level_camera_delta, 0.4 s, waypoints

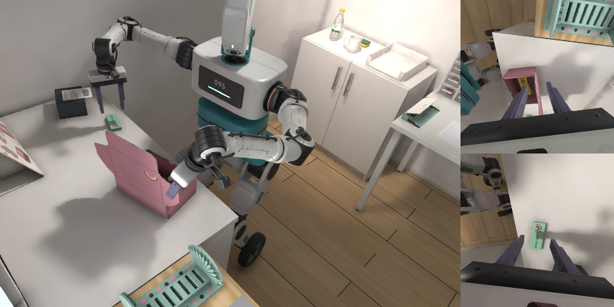R -387 885 1205, 0 100 0, -89 0 -45, 69. L -70 754 684, -30 91 29, -54 9 -84, 50. Base. Camera 973, 7 67 74, 100 -10 0

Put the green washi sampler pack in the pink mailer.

R496573504500501500500 L500500500 B500500500
